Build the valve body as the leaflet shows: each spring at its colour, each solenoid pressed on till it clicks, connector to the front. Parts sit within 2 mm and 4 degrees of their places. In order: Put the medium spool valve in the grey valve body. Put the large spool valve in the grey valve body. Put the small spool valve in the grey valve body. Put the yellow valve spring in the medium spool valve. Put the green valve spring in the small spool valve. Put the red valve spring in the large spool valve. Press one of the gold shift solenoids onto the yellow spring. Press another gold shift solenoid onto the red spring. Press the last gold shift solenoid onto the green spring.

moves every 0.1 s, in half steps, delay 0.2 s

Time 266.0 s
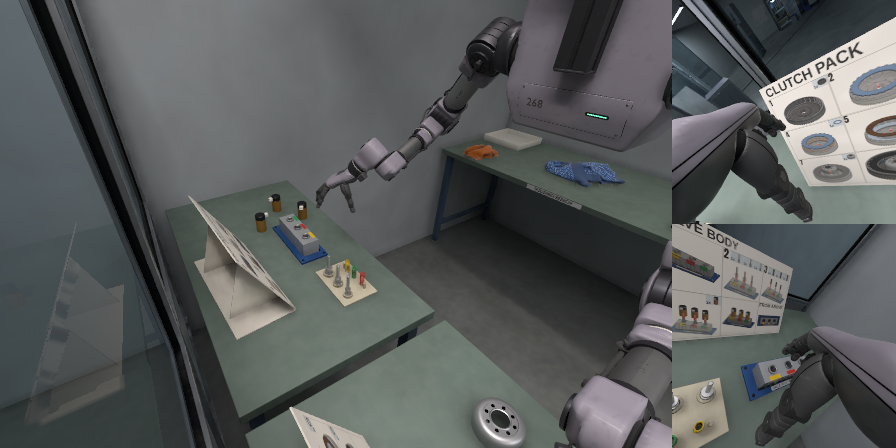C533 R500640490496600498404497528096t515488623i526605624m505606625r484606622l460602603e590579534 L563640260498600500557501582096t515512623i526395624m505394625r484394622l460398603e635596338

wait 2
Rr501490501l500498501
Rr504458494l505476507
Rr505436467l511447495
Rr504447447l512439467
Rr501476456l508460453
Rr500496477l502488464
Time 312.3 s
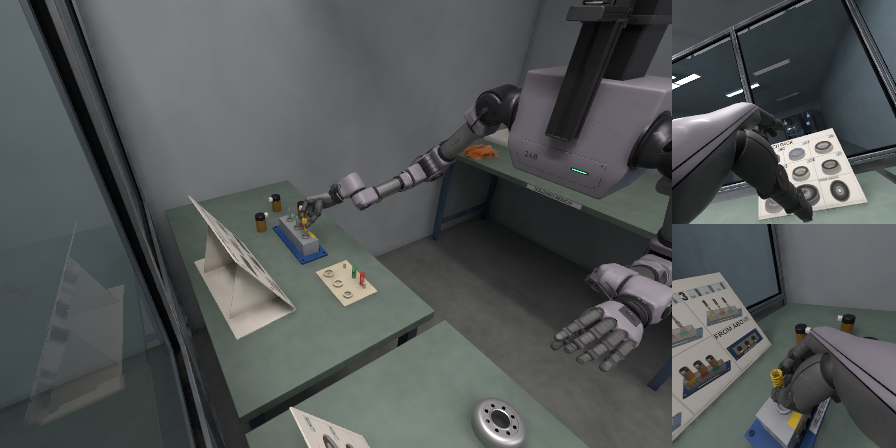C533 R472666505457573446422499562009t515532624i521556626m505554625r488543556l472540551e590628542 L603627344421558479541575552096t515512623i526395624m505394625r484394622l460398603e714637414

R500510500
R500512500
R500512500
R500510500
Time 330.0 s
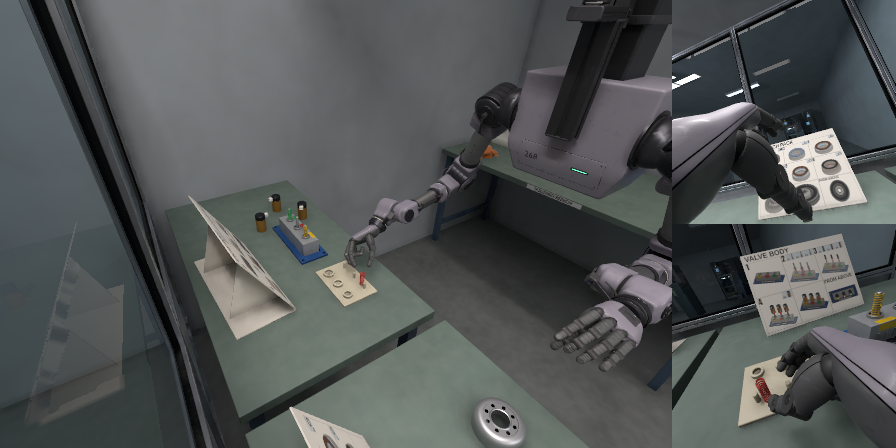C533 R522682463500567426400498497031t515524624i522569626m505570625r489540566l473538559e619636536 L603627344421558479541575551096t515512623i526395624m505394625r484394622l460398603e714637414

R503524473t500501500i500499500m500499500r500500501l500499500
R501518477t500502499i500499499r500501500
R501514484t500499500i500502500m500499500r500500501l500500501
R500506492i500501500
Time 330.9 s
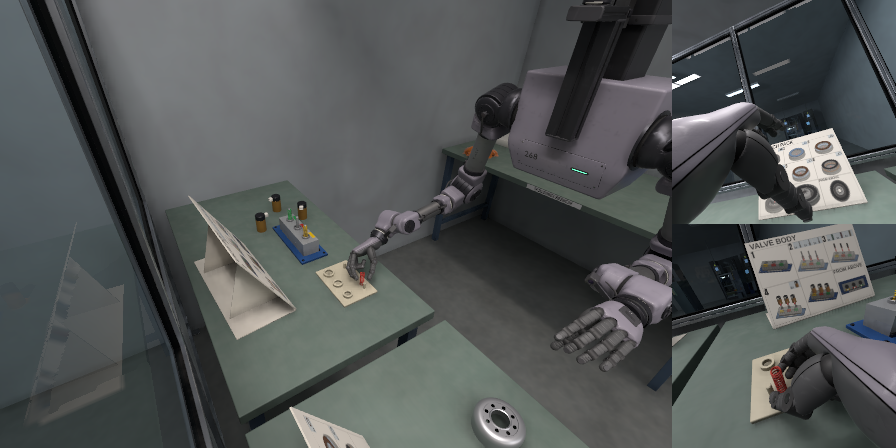C533 R523688457500567426400497497027t515526624i522568625m505568625r489540566l473538560e620641526 L603627344421557479541575552096t515512623i526395624m505394625r484394622l460398603e714637414

R494504499t500503500i500495500m500495500
Rm500495500
Rt500503501i500495500m500495500
Rt500503501i500495500m500495500
Rt500503500i500495500m500495500
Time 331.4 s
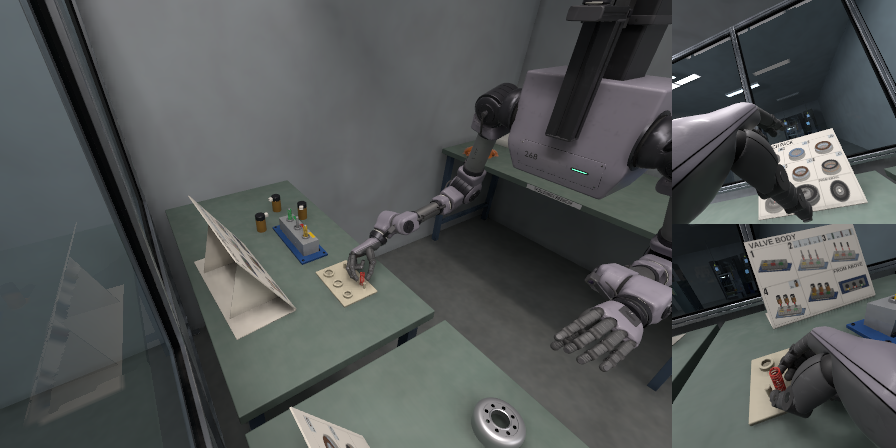C533 R522688457500567426400497497020t515528624i522563625m505563625r489540566l473538560e620641526 L603627344421558479541575552096t515512623i526395624m505394625r484394622l460398603e714637414

Rt500505500i500495500m500495500
Rt500506500i500495500m500495500
Rt500501500i500499500m500495500
Rt500503499i500497499m500499499
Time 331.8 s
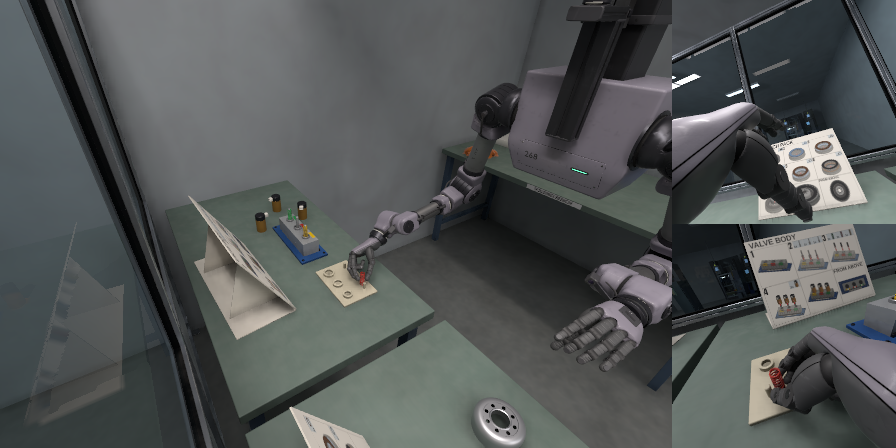C533 R522688457500567426400497497012t515531625i521559626m505558625r489540566l473538560e620641526 L603627344421558479541575552096t515512623i526395624m505394625r484394622l460398603e714637414

Rt500508497i500495498m500498498r500500499l500500499
Rt501513496i499494498m500498498r500500497l500500497
Rm500496498
Ri499494498r500500497
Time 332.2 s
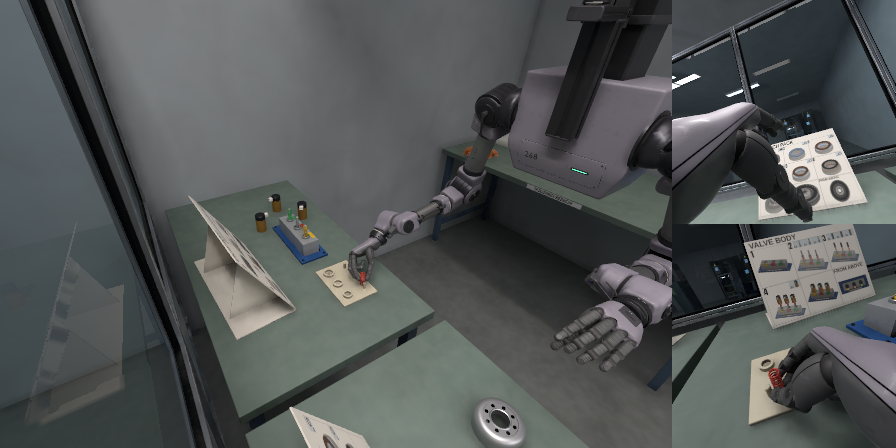C533 R522688457500567426400497497010t515532625i521558626m505556625r489540566l473538559e620641526 L603627344421558479541575552096t515512623i526395624m505394625r484394622l460398603e714637414

Rr500500497l500500498
Rr500500497l500500498
Rr500500497l500500498
Rr500500497l500500498
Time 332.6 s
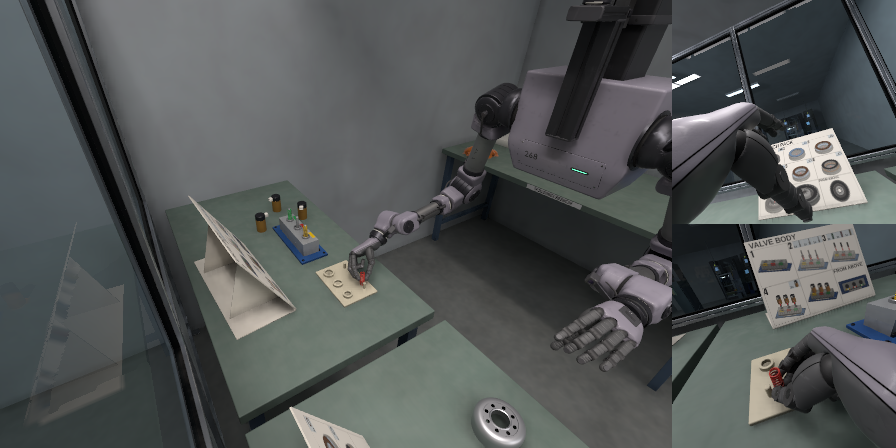C533 R522688457500567426400497497009t515533624i521558626m505556625r489540562l473538556e620641526 L603627344421558479541575552096t515512623i526395624m505394625r484394622l460398603e714637414

hold
Rr500501497l500501498
hold
R500496500
R500480500r500501499l500501498
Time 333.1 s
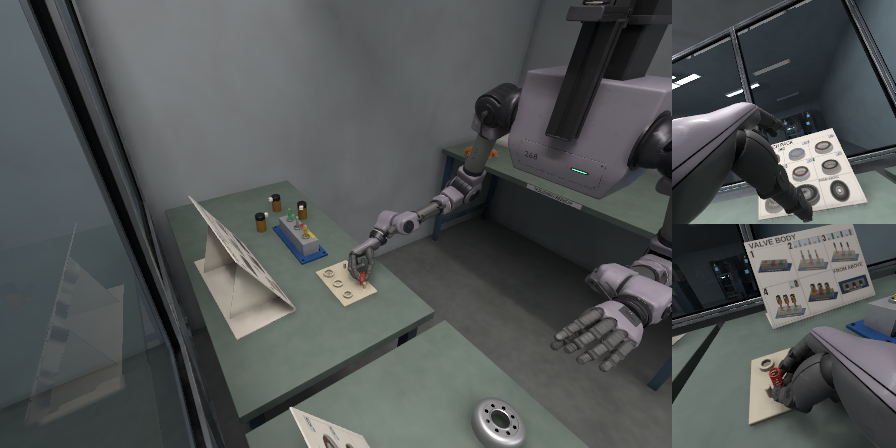C533 R522688457500567426400497498009t515533624i521558626m505556625r488541557l473538553e620641526 L603627344421558479541575552096t515512623i526395624m505394625r484394622l460398603e714637414

R495462505500502500500
R479450525500508500500
R460448545502516500500t502510497i499493497r500502499l500501499
R442450563502526500500
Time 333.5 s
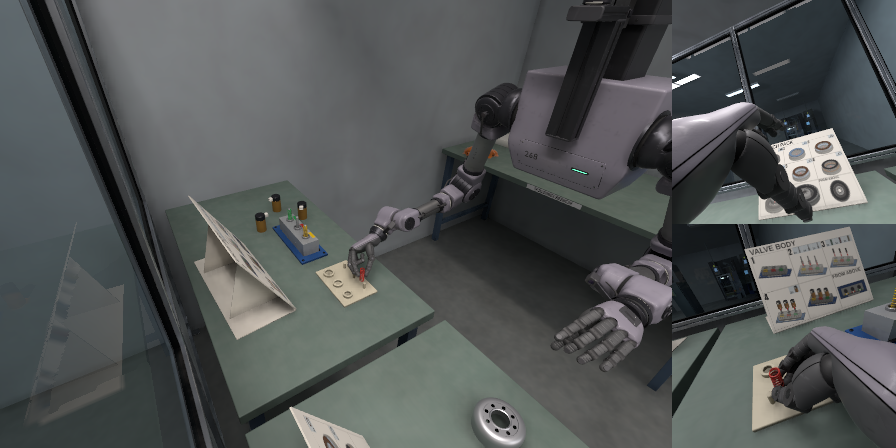C533 R520682458498567426400498500009t515533624i521558626m505556625r488542556l472539551e619640530 L603627344421558479541575551096t515512623i526395624m505394625r484394622l460398603e714637414

R429456572502530500500t502512497
R424460575502532500500i499492498
R426460575504532501500
R429460572504532501500
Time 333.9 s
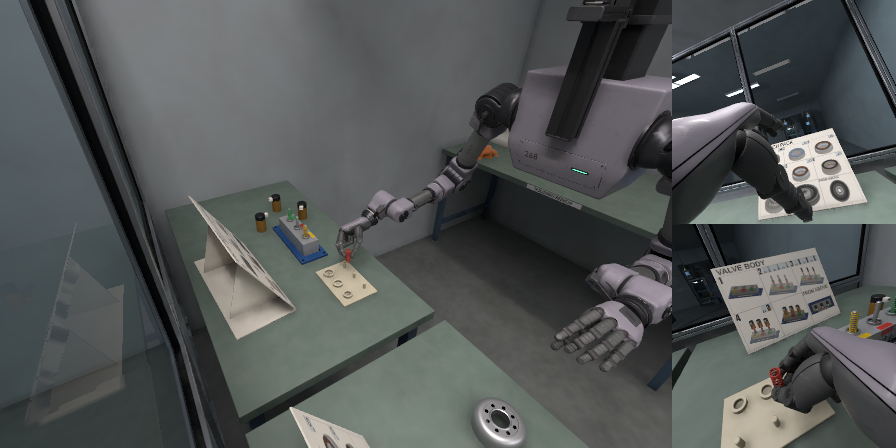C533 R506672473484569429402498520009t515533624i521558625m505556625r488543555l472540551e611634540 L603627344421557479541575551096t515512623i526395624m505394625r484394622l460398603e714637414

R430458574502532500500
R430458576502532500500
R429460580504534499500
R428466578504534499500
